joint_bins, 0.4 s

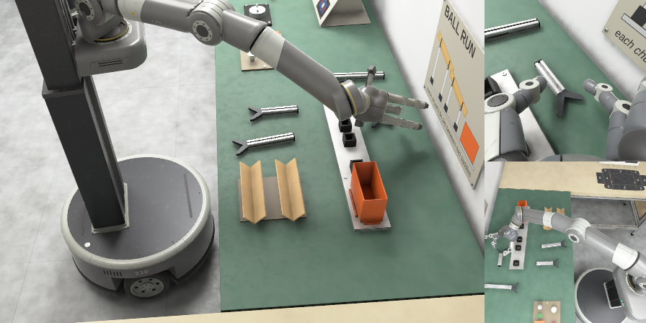R joints 41 81 4 36 34 79 -46, 815 -337 64, 62 53 -58, 70 -70 11, 58, tips 0 -42 176, 30 121 160, 0 39 178, -30 121 160. Torso joints 753. Camera 234 -1493 1068, 10 71 -70, 98 -18 -5

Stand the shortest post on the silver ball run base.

126 130 133 140 135 113 122 71 128 134 128 128 128 128 128 123 128 128 128 128 128
